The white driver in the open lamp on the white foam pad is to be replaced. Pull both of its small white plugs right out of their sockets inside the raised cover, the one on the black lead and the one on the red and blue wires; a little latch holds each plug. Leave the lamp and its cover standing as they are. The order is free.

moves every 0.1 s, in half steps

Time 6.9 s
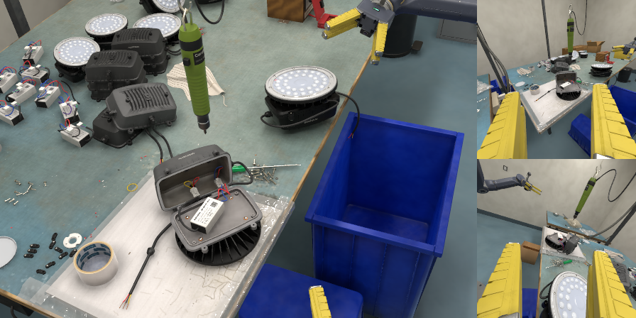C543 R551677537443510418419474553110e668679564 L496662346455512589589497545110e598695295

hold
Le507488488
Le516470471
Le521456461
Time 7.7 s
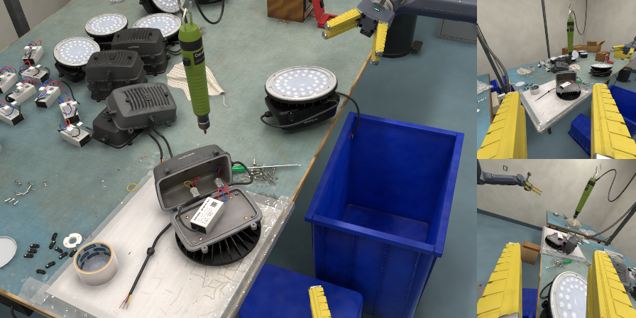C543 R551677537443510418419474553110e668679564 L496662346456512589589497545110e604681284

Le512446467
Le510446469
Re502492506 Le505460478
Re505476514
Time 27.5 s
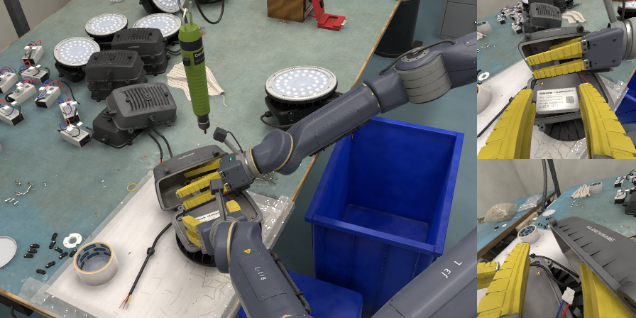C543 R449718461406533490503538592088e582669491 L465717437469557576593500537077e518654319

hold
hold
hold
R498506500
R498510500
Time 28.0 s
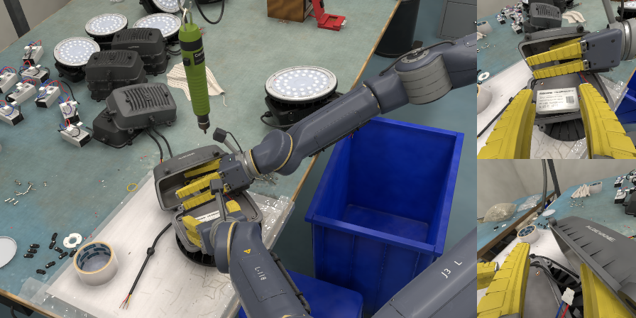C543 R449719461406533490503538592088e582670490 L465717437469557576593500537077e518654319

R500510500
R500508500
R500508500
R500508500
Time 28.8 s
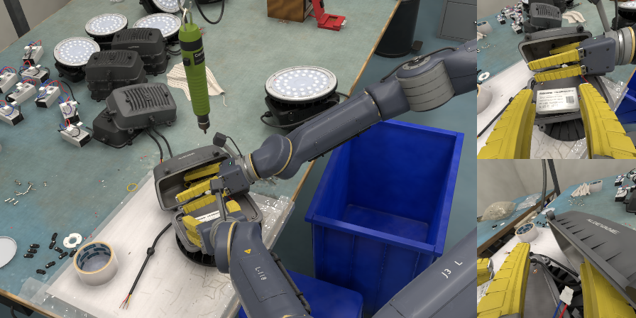C543 R449721461406533490503537593088e582671486 L465717437469557576593500537077e518654319

hold
R502498500
R502492500
R502492500
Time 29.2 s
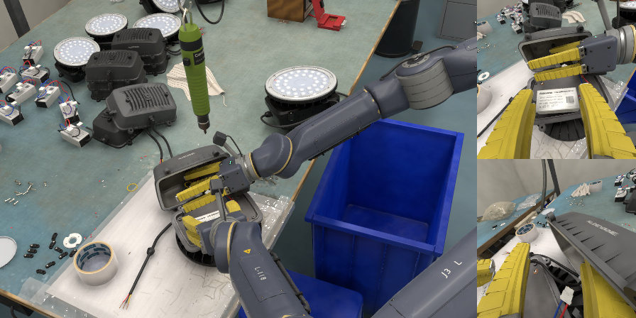C543 R449721461406533490503537593088e582671488 L465717437469557576593500537077e518654319

R502496498
R502502498
R502508498
R500510500
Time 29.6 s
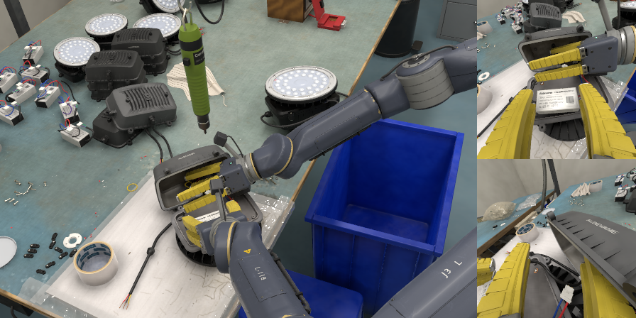C543 R449721461406533490503538593088e583671488 L465717437469557576593500537077e518654319

R500510500
hold
R502508500
hold
hold
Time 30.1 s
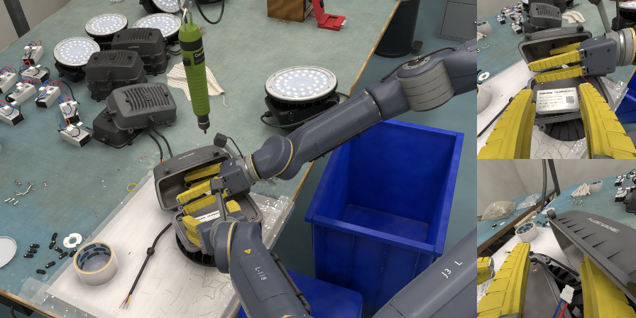C543 R449721461406533490503537593088e583671487 L465717437469557576593500537077e518654319

L514498493498496498500
L527494488498492498500
L537492484500488500500
L541494487500486500500
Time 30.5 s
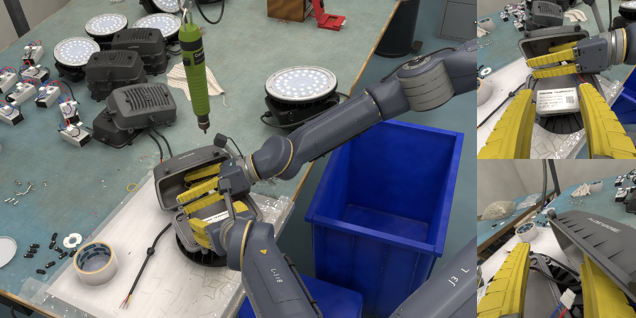C543 R449721460406533490503536593088e583671487 L469716435466558574591500541077e522656315

L541496489500484500500
L537496490500486500500
L527498490502490500500
L517498487e517510485
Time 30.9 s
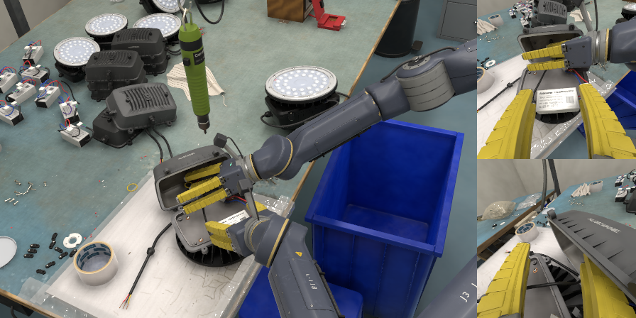C543 R449721460406533490503537593088e583671487 L478715433459557571586500550077e527660311

R502508502 L511500483
L509502483498498500500
L509500485498496500500
L511500487
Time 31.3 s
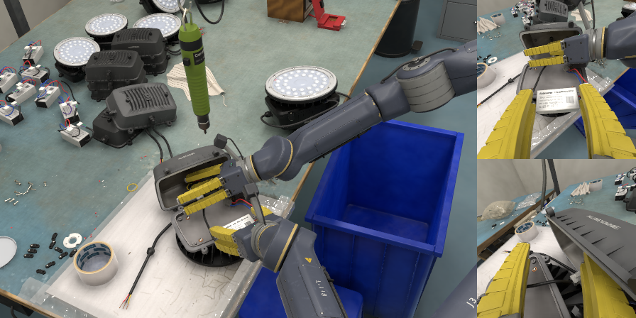C543 R449722461406533490503537593088e583672486 L480715430458557570585500552077e529660308

R500500500 L513500485500498500500
L511500485
L511500485500496500500
L511500487
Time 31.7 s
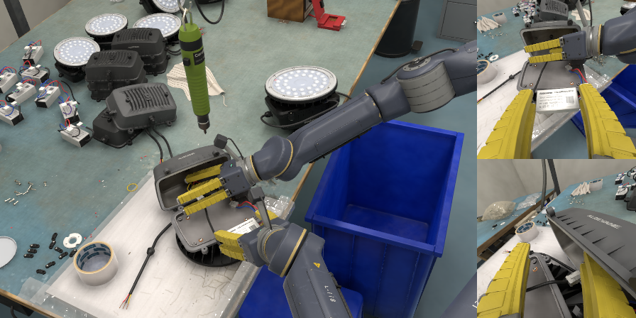C543 R449722460406533490503538592088e583672486 L483715427457557570585500553077e531659306

hold
L502500494
hold
hold
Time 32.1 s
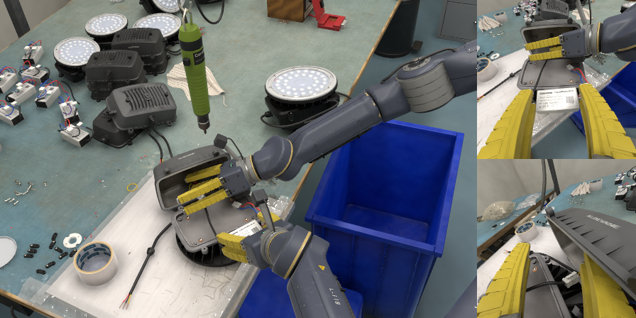C543 R449722461406533490503538593088e583672486 L484715426456557570585500553077e532659305

hold
hold
hold
hold
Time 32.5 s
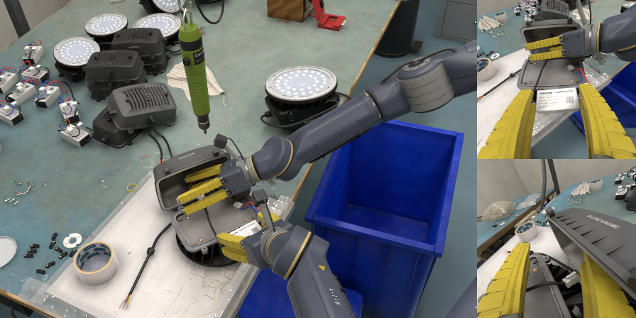C543 R449722461406533490503538593088e583672486 L484715426456557570585500553077e532659305

hold
hold
hold
hold
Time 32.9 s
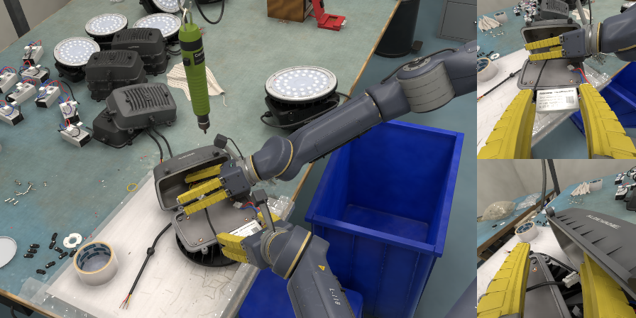C543 R449722461406533490503538593088e583672486 L484715426456557570585500553077e532659305

hold
hold
hold
hold
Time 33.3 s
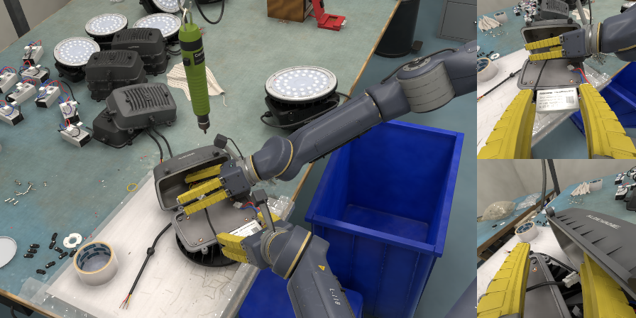C543 R449722460406533490503538592088e583672486 L484715426456557570585500553077e532659305

hold
hold
hold
R502492502
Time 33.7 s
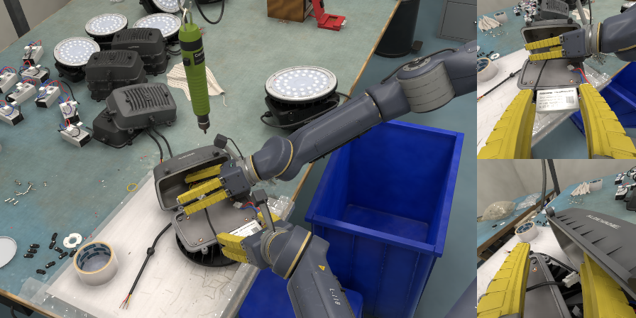C543 R449722461406533490503538592088e583672486 L484715426456557569585500553077e532659305

R504484504
R512484507502504502500
R522486505506508502500
R528486504508512503500
